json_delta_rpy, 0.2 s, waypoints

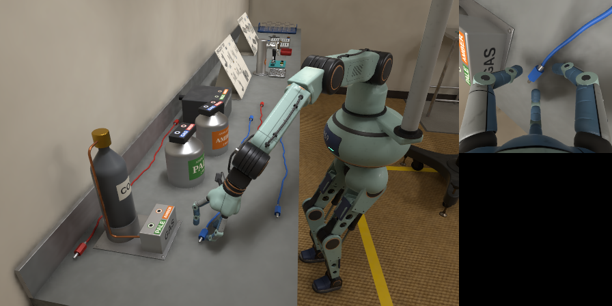R 646 418 855, 46 -4 -89, -82 38 -44, 54, tips 0 -33 147, 34 20 148, -28 17 146. Base. Camera 687 1077 1516, -13 -84 -53, -99 15 1

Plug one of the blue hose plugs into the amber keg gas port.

{"arm": {"position": {"x": -4.5, "y": -2.9, "z": 28.8}, "grip": 0.36, "thumb": {"thumb_x": 0.0, "thumb_y": 0.2, "thumb_z": 0.0}, "index": {"index_x": -4.6, "index_y": -2.6, "index_z": -1.0}, "middle": {"middle_x": 0.3, "middle_y": 0.1, "middle_z": 0.1}}}
